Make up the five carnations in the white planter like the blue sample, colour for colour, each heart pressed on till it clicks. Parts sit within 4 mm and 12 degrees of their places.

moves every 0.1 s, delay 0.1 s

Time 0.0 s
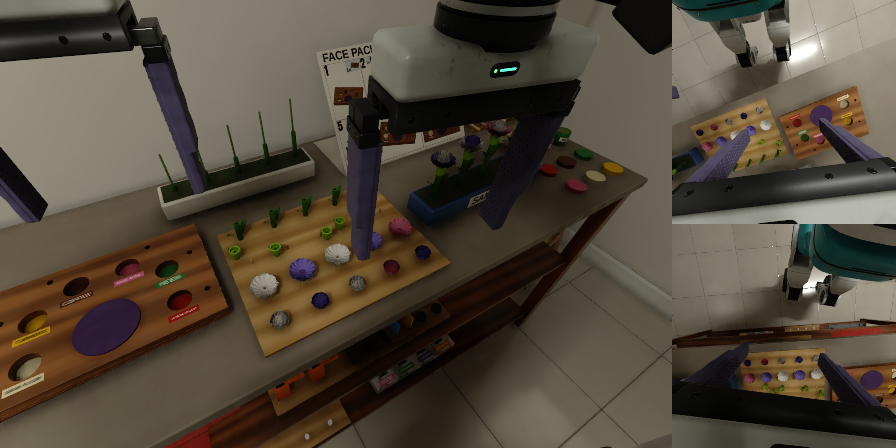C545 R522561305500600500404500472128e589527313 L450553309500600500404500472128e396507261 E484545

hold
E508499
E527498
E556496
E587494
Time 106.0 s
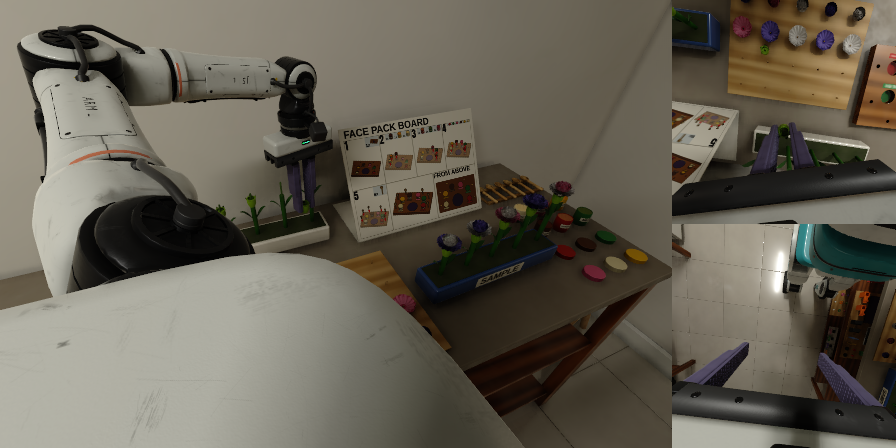C539 R576563214500600500464500593128e590529148 L480605401501600500419501442020e429529347 E569539

L473472534500513500500
L473478534501513500500
L479493527501511501500
L487507518501508501500
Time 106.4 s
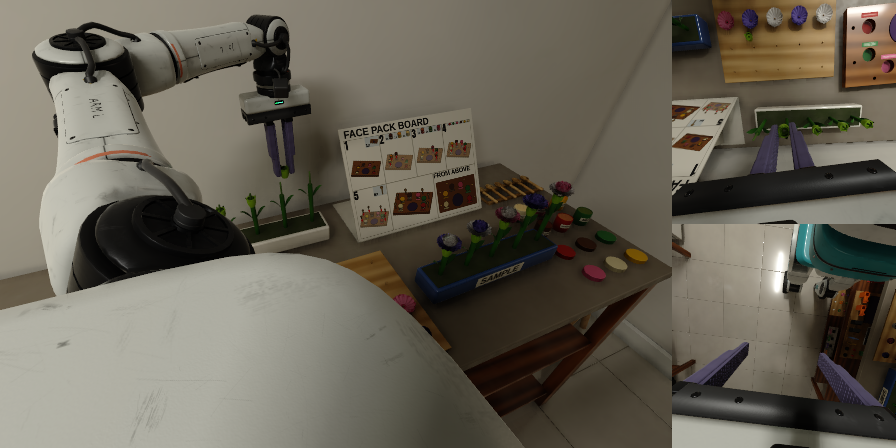C539 R576563214500600500464500593128e590529148 L468594415501600499409501459020e434530350 E569539

L494513509501504501500
L498513503
L500508500
hold
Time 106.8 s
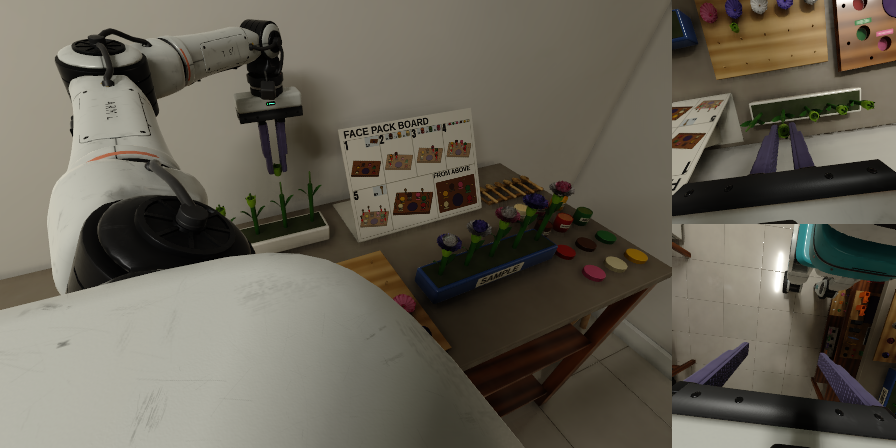C539 R576563213500600500464500593128e590529148 L466599419500600500407500463020e435531351 E569539

hold
L501504501
L502507502
L502508501
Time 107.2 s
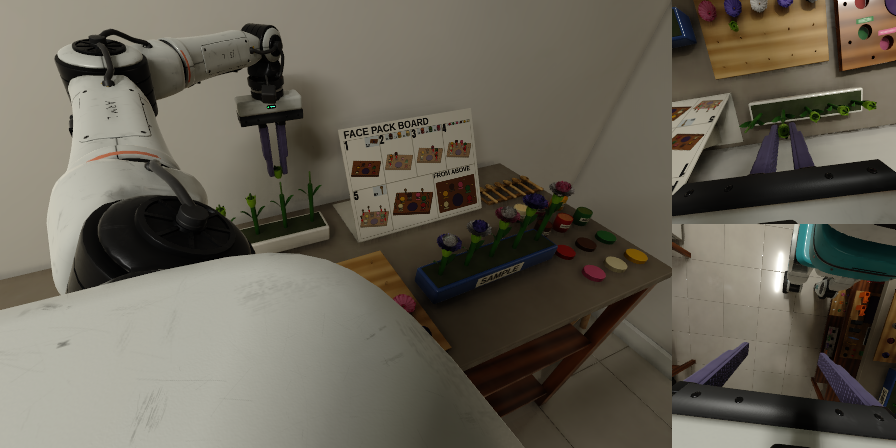C539 R576563214500600500464500593128e590529148 L466601419500600500407500463020e435532351 E569539

L501508501
L500508500
L500508500
L500505500
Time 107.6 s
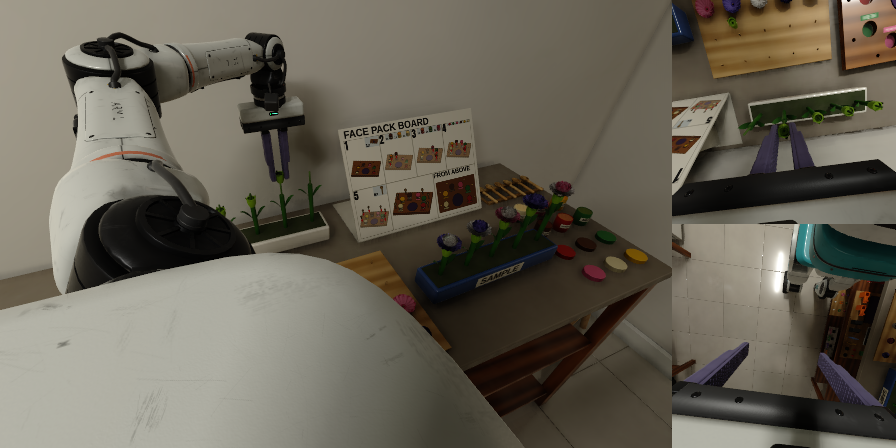C539 R576563214500600500464500593128e590529148 L467604419500600500407500463020e435532351 E569539

hold
hold
L500509500
L500518500
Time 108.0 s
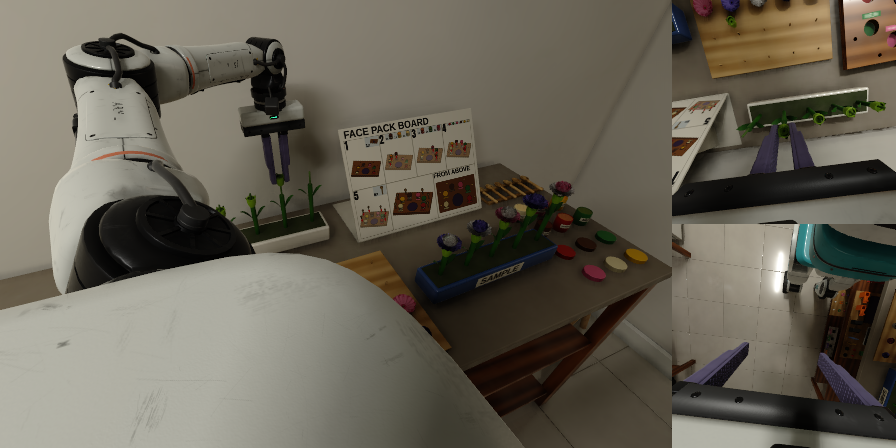C539 R576563214500600500464500593128e590529148 L467606419500600500407500463020e436532351 E569539

L500518500
L500512500500500500515
L500506500500500500511
hold
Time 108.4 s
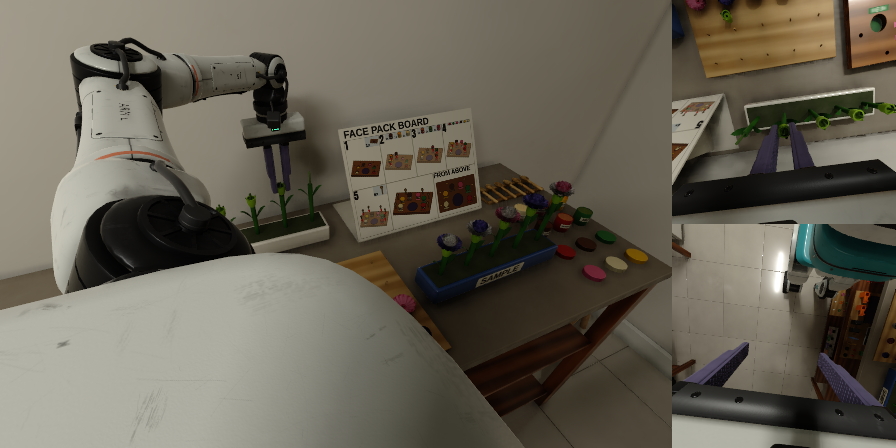C539 R576563214500600500464500593128e590529148 L467612419500600500407500463020e436533352 E569539

hold
hold
hold
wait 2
L500487500e497501498
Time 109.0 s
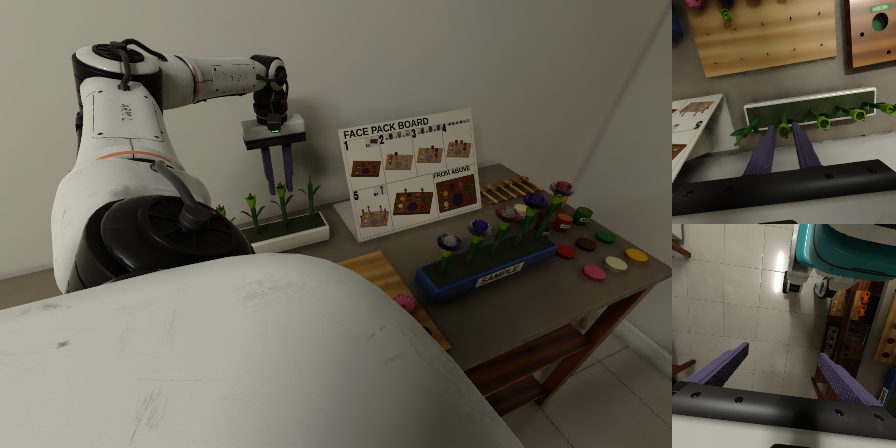C539 R576563214500600500464500593128e590529148 L467613419500600500407500463031e436533352 E569539

L501475497e495501498
L510472488e492494494
L521478478e491491493
L528493470e491493493
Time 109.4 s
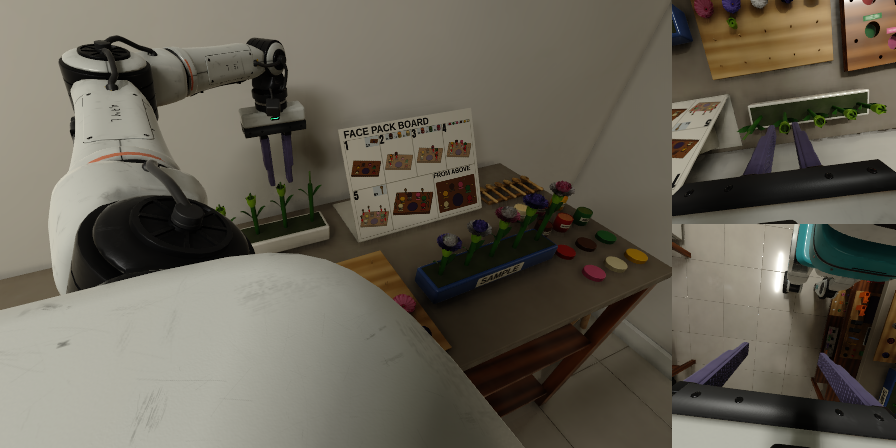C539 R576563213500600500464500593128e590529148 L470603416500600500407500463031e433531349 E569539

L532509466500500500506e493497495
L532519465e497498498
L532522466e501500501
L531524467e504502503
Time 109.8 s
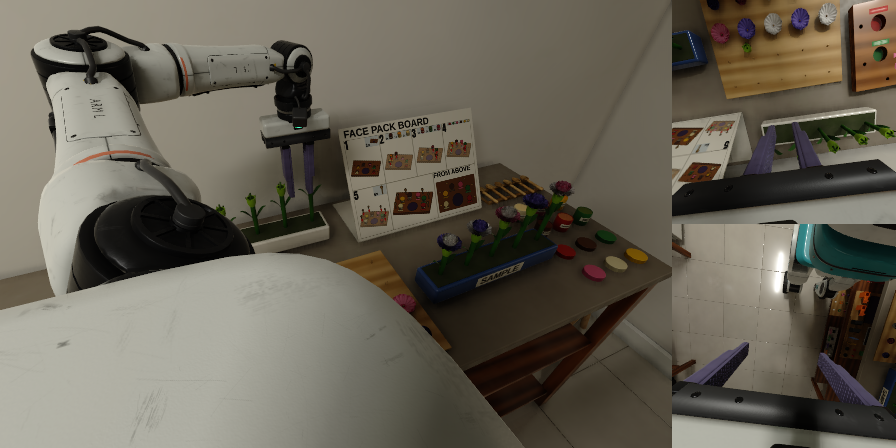C539 R576563214500600500464500593128e590529148 L482606403500600501407500463031e431530348 E569539

L531524468e505505504
L531524468
L532524469499499499500
L531526469
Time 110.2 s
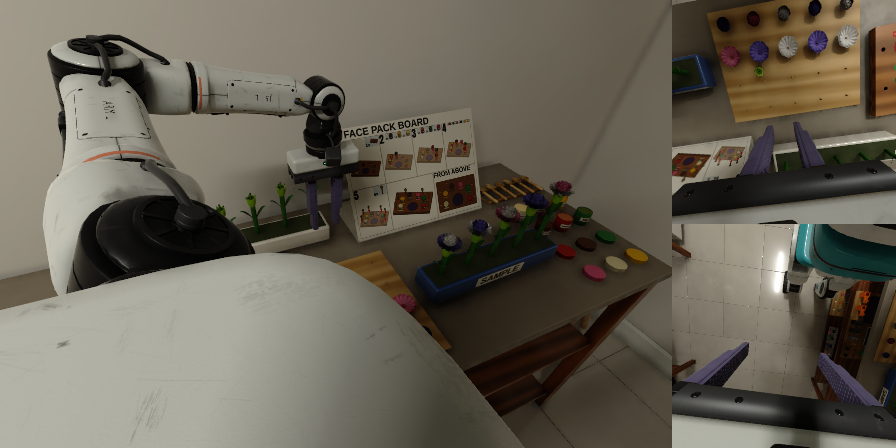C539 R576563213500600500464500593128e590529148 L496616388500600501407500463037e434531350 E569539

L530526468
L530524466
L528524467
L522525476
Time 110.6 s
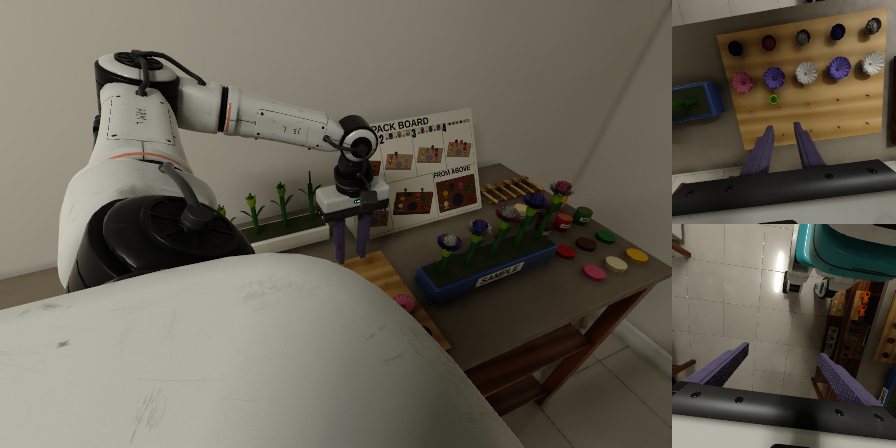C539 R576563214500600500464500593128e590529148 L509628374500600500407500462037e441536354 E569539

L514525485
L506521493
L502515498
L500508500
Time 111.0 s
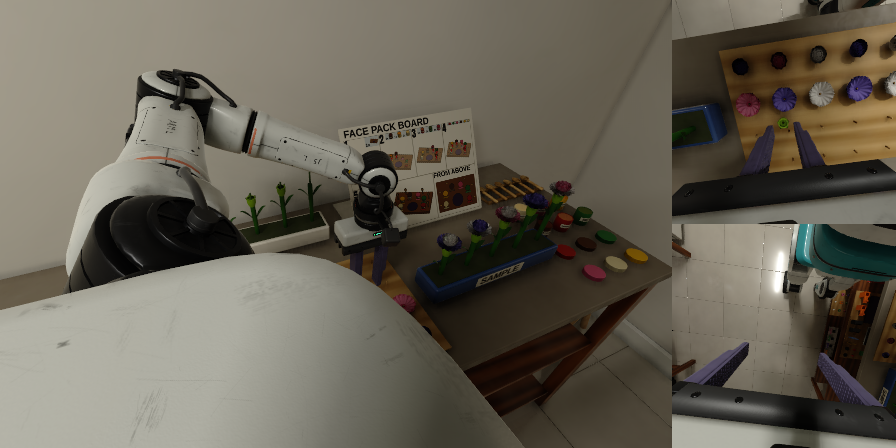C539 R576563214500600500464500593128e590529148 L516639366500600500407500462037e448542357 E569539

hold
hold
hold
L501507501
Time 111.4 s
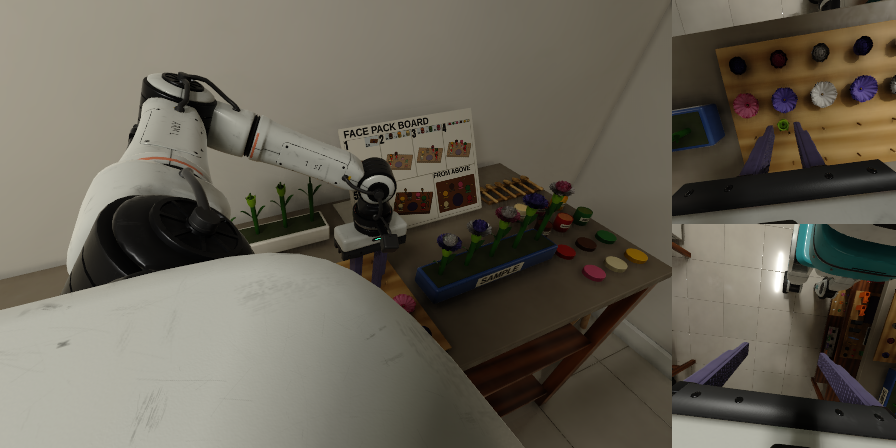C539 R576563214500600500464500593128e590529148 L516640366500600500407500462037e448542357 E569539

L501513501
L500514500
L500512500
L500510499
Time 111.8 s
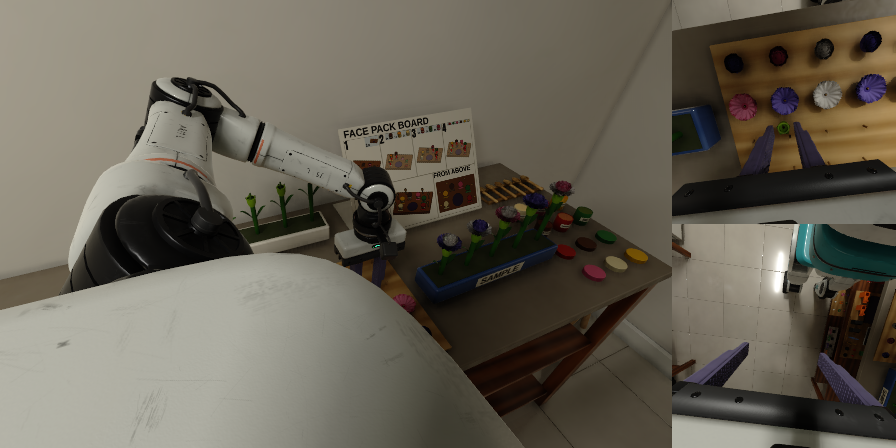C539 R576563214500600500464500593128e590529148 L517646366500600500407500462037e450544358 E569539

L500508499
L500505500
hold
hold
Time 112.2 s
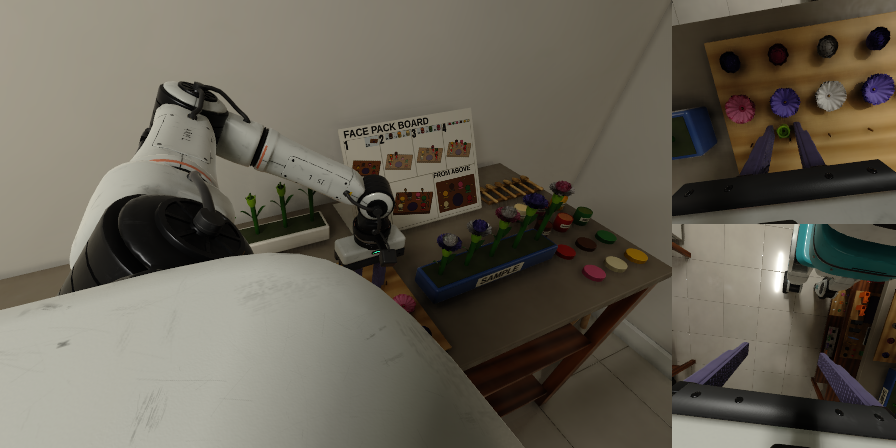C539 R576563214500600500464500593128e590529148 L516648366500600500407500462037e451545358 E569539

L500500500500500500464
hold
hold
hold
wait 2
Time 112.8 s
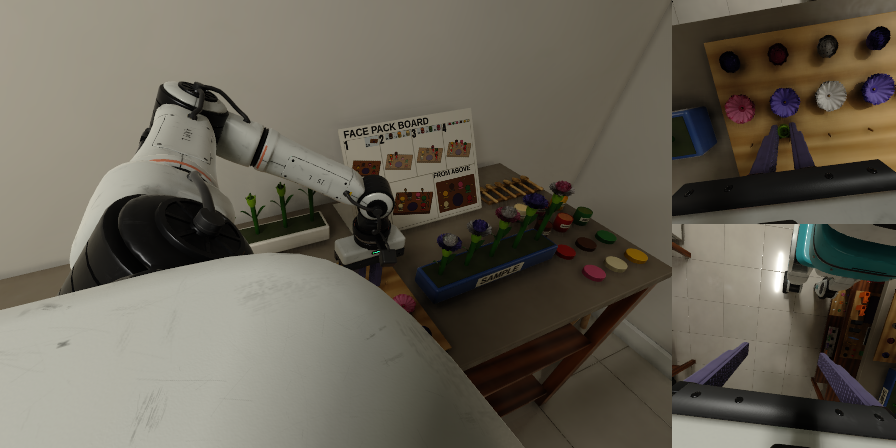C539 R576563214500600500464500593128e590529148 L516648366500600500407500462020e451545358 E569539

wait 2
L500490500
L499479502
L494472511
L490469520
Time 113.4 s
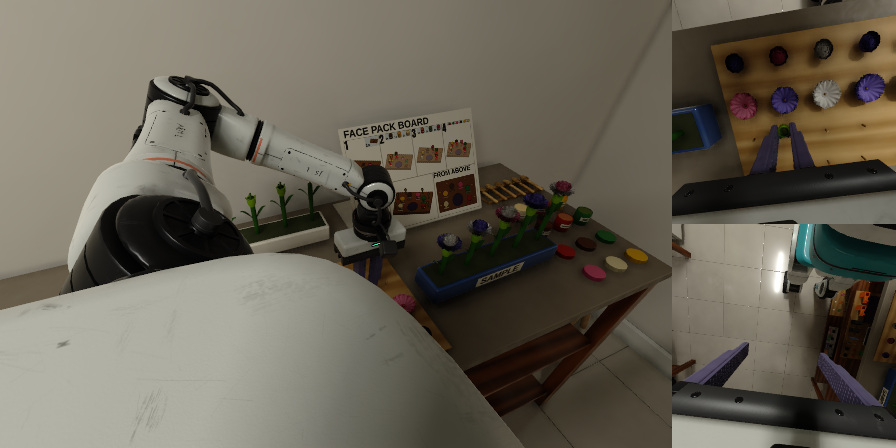C539 R576563214500600500464500593128e590529148 L516642367501600500407501462020e449543358 E569539

L485467528
L481466533
L480465536
L480465537
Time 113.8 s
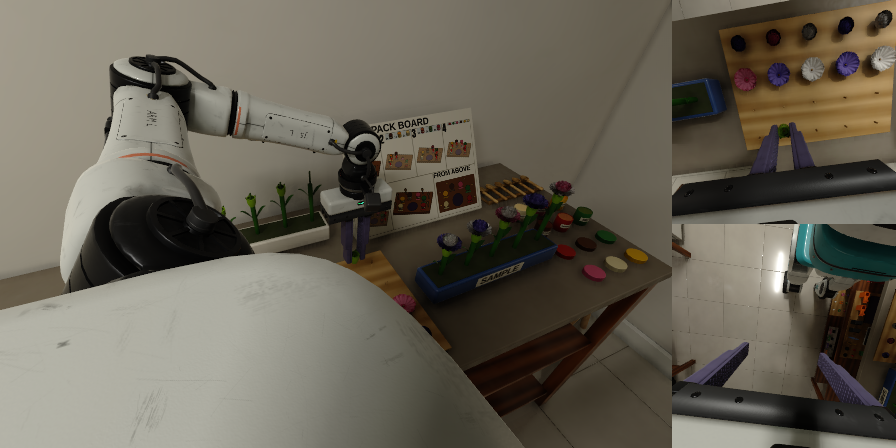C539 R576563214500600500464500593128e590529148 L508625382501600500407501462020e441536354 E569539

L480466537e493499497
L480466537
L480467537501501501500
L479468537
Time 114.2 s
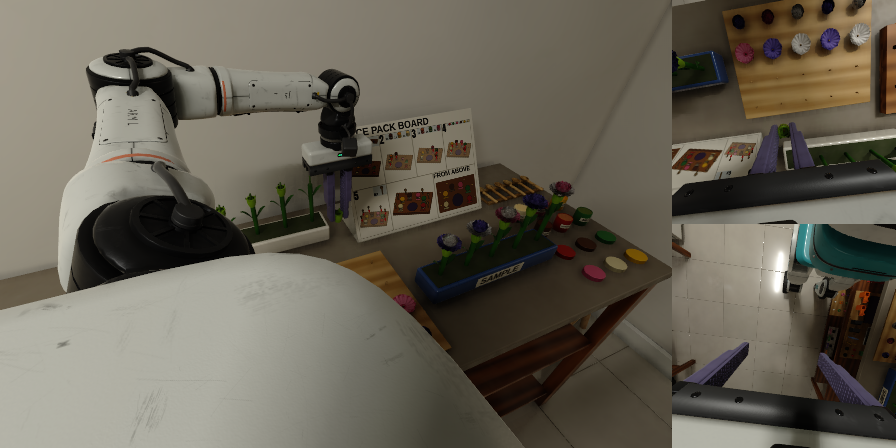C539 R576563214500600500464500593128e590529148 L499610399501600500407500463020e439535353 E569539

L480467538
L479466538
L479469540
L479475540
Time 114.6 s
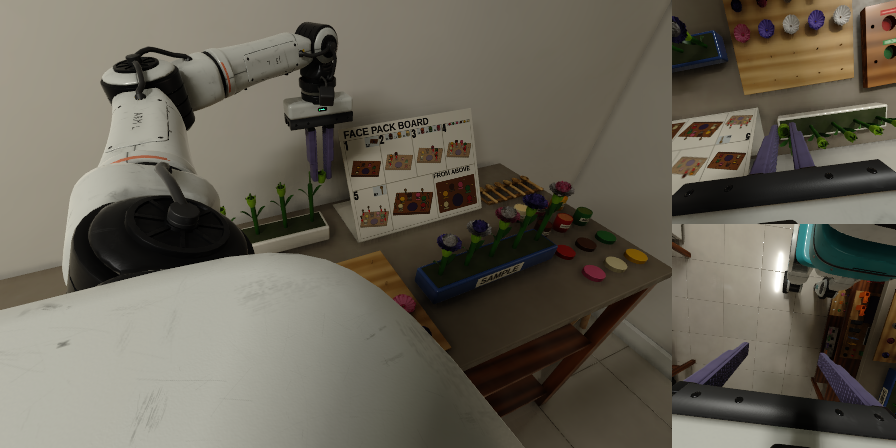C539 R576563214500600500464500593128e590529148 L489595416501600499407501463020e445538356 E569539

L484490532
L489505522501500501500
L494512512
L498513504
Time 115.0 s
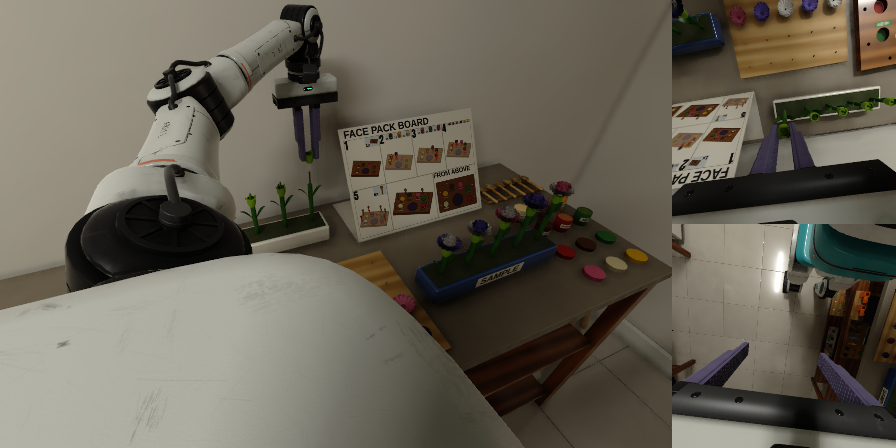C539 R576563213500600500464500593128e590529148 L484595426501600499407500464020e453541359 E569539

L499508501
hold
hold
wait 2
L501503500
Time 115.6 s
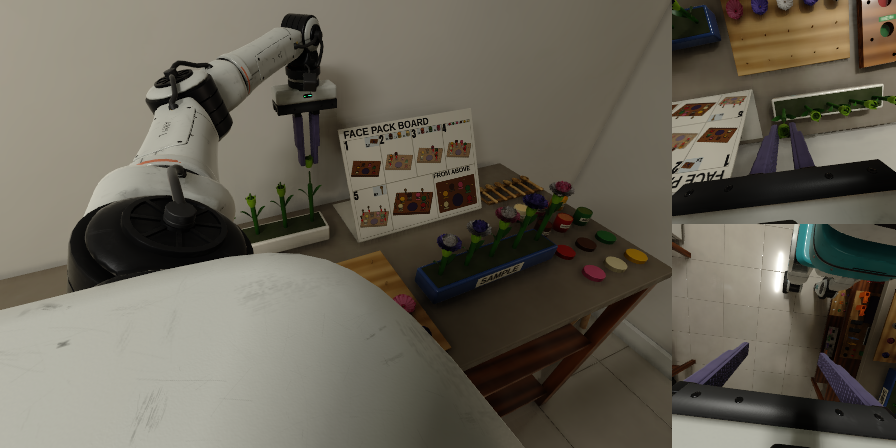C539 R576563214500600500464500593128e590529148 L484597426500600500407500463020e452541359 E569539

L501506500
L500507500
L500507499
L500508499
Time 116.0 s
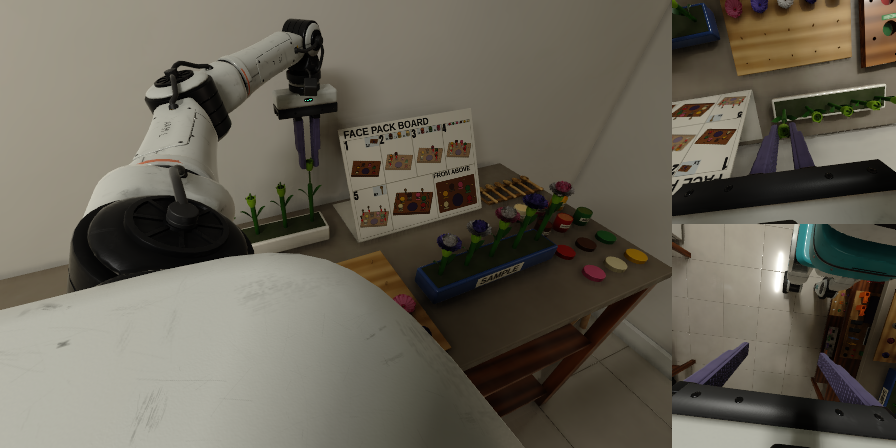C539 R576563214500600500464500593128e590529148 L484599426500600500407500463020e452541359 E569539

L500508500
L500505500
hold
hold
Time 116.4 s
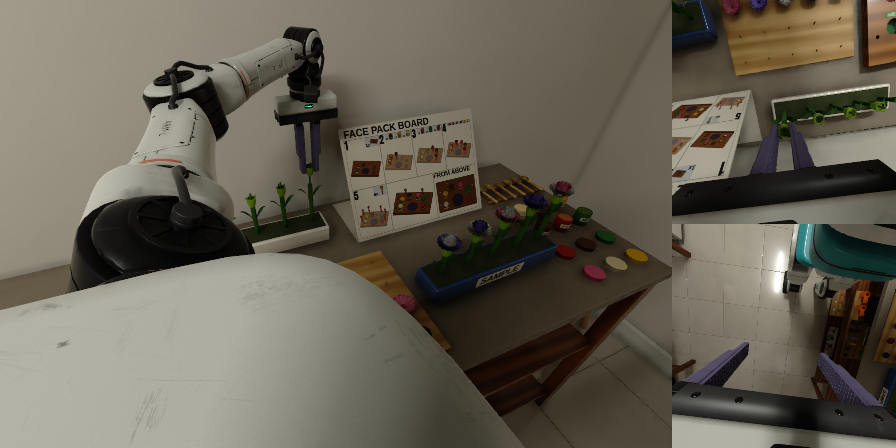C539 R576563214500600500464500593128e590529148 L484602426500600500407500463020e451541358 E569539

L500509500
L500517500
L500517500
L500513500500500500515
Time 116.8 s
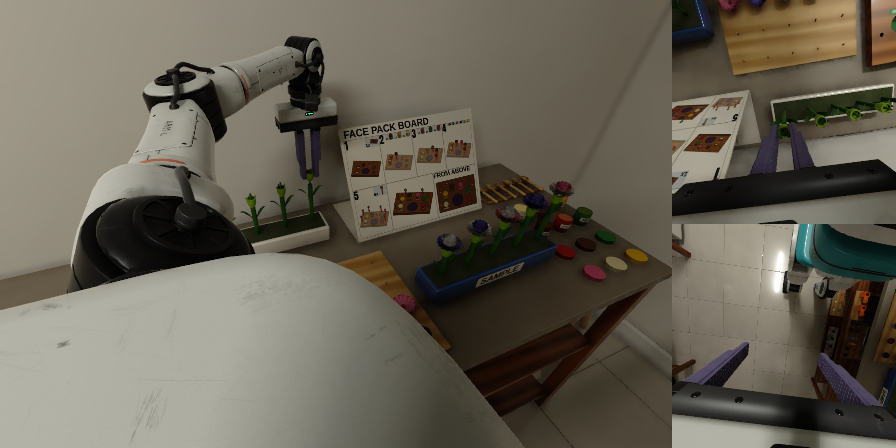C539 R576563213500600500464500593128e590529148 L484608426500600500407500463020e451542358 E569539

L499507500500500500511
hold
hold
hold
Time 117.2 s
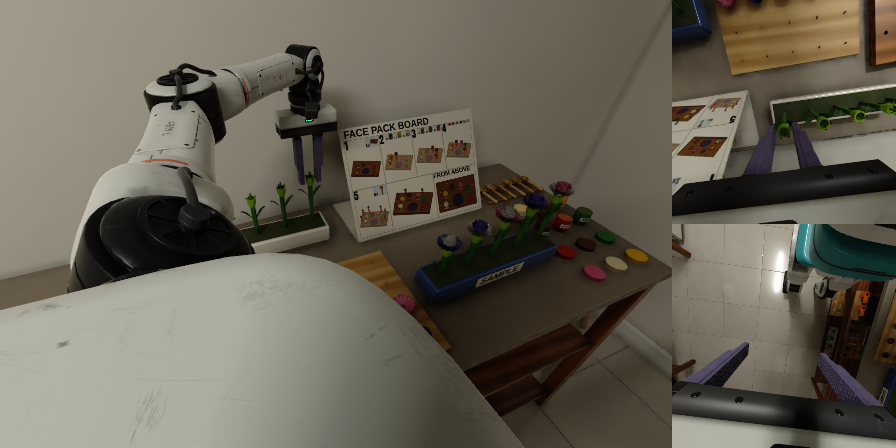C539 R576563214500600500464500593128e590529148 L484609426500600500407500463031e451542358 E569539

hold
L500487500
L501475498
L504472486
L506476473
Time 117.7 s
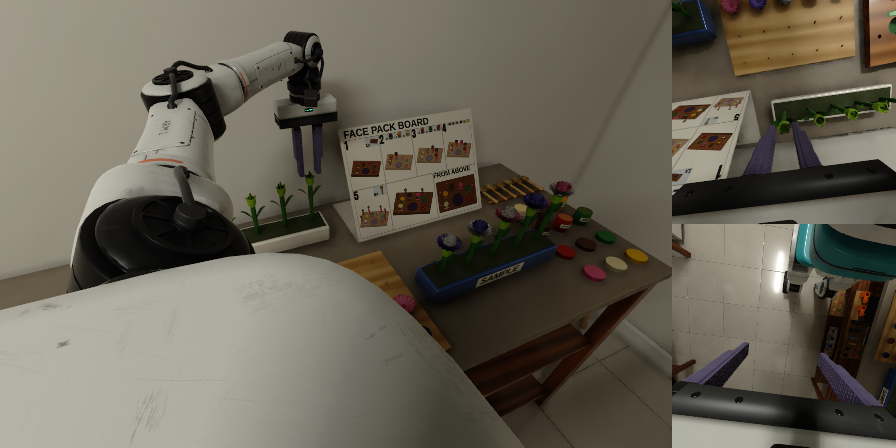C539 R576563213500600500464500593128e590529148 L484602425500600500407500463031e451541358 E569539

L507491462
L510507455500500500534e469485485
L510517453
L510520454
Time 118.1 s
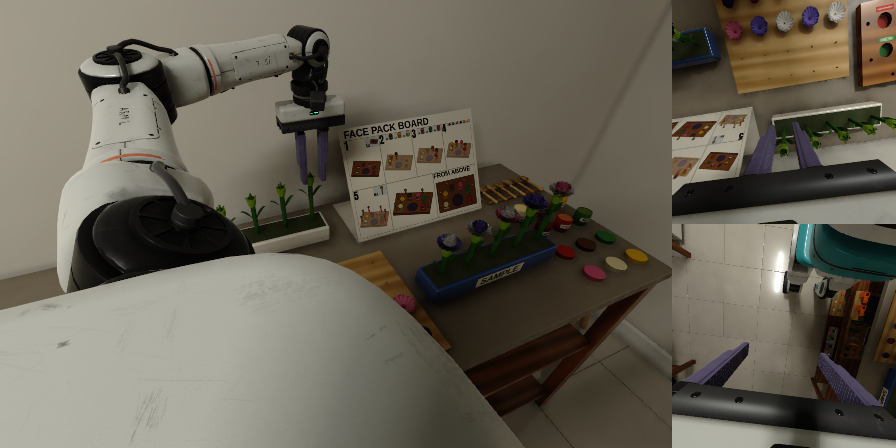C539 R576563214500600500464500593128e590529148 L489601405500600502407500464031e435533351 E569539

L508522455
L508523456
L508524457
L508523457498499500500
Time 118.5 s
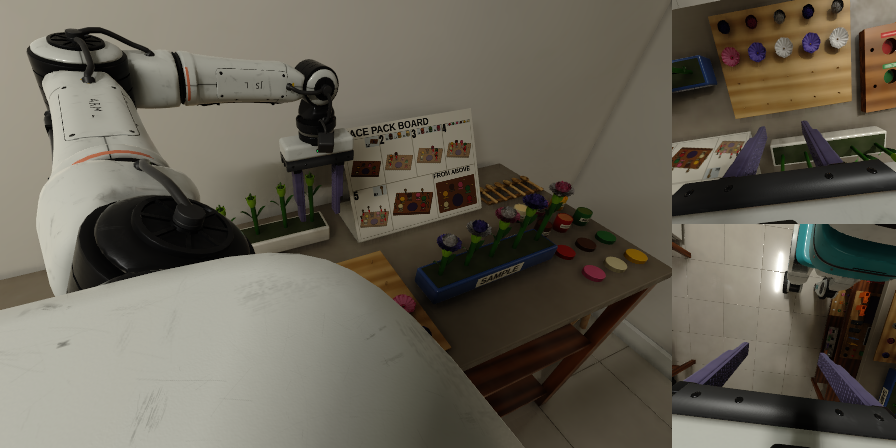C539 R576563214500600500464500593128e590529148 L492611386500600501407500463065e429529347 E569539

L510523457
L511524457
L510524456
L509524456e503504503
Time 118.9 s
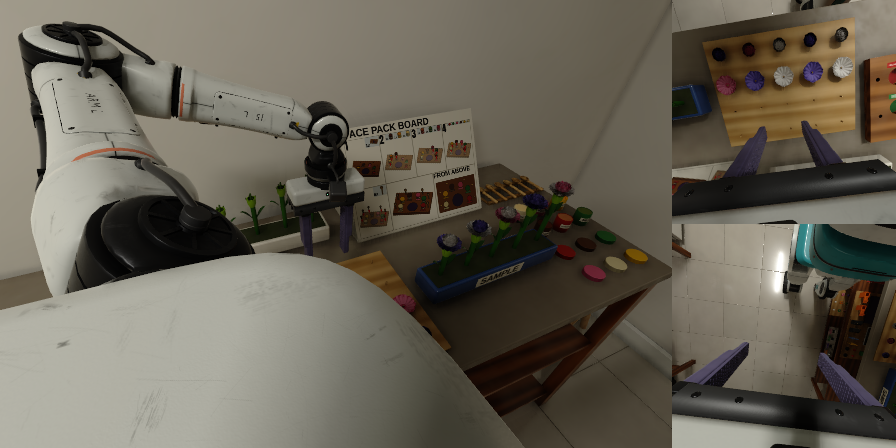C539 R576563214500600500464500593128e590529148 L496622366499600500407499463065e430527347 E569539

L510523456e504507505
L511523458500500499500
L508525466
L505525478
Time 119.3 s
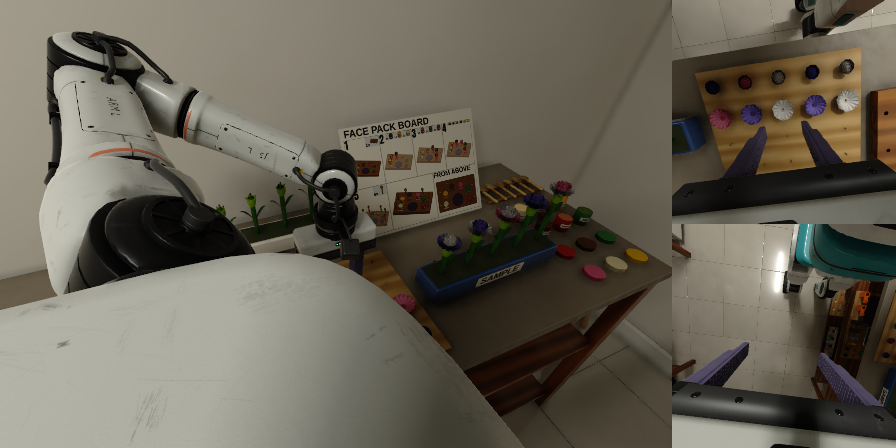C539 R576563214500600500464500593128e590529148 L500633349500600501407500463065e434531350 E569539

L502521490
L501515498
L500508501
hold
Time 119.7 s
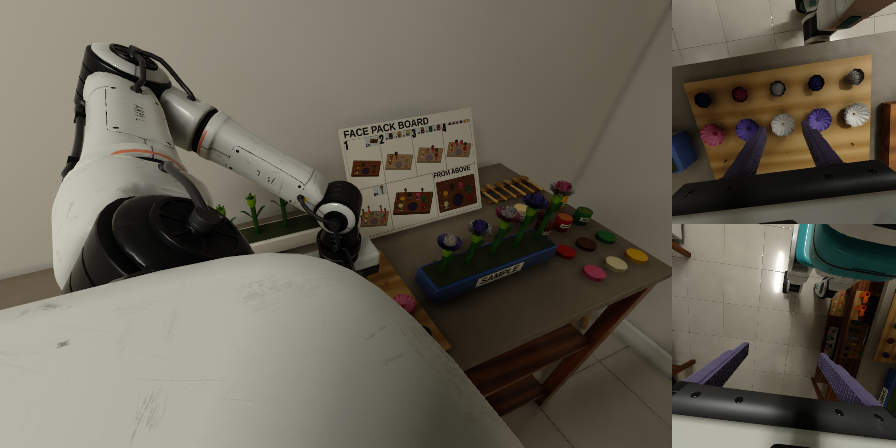C539 R576563214500600500464500593128e590529148 L501640346500600500407500463065e437533352 E569539

hold
hold
L500507501
L501514503
L501515502
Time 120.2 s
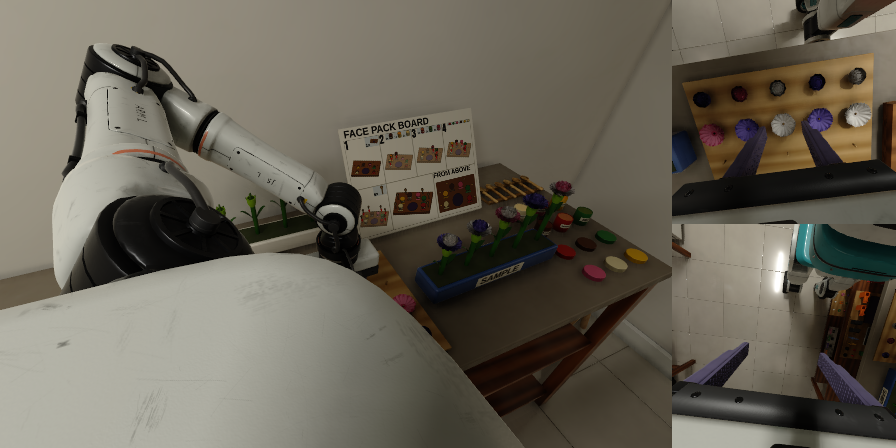C539 R576563214500600500464500593128e590529148 L501641346500600500407500463065e438534353 E569539

L501513501
L500511500
L500509499
hold
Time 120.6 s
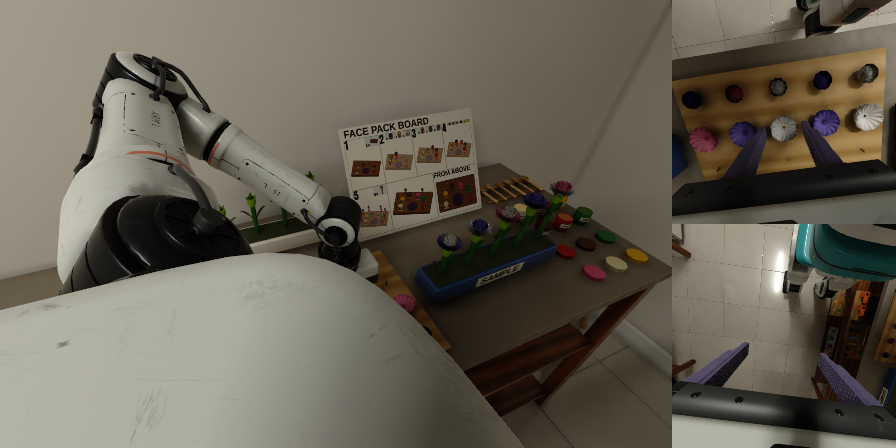C539 R576563214500600500464500593128e590529148 L501647347500600500407500463065e441537354 E569539

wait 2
L500500500500500500460
L500500500500500500460
L500500500500500500460
hold
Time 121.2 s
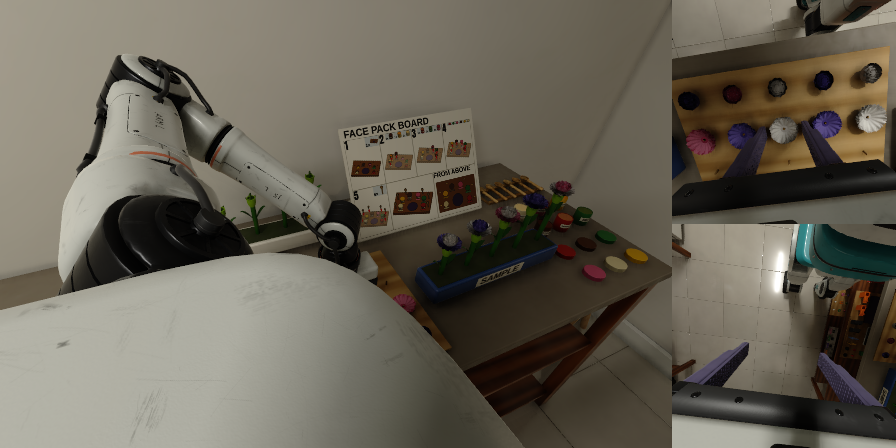C539 R576563214500600500464500593128e590529148 L501648347500600500407500463065e441537354 E569539

L500500500500500500460
L500500500500500500490
L500500500500500500490
L500500500500500500490
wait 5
L500491500
L500481502
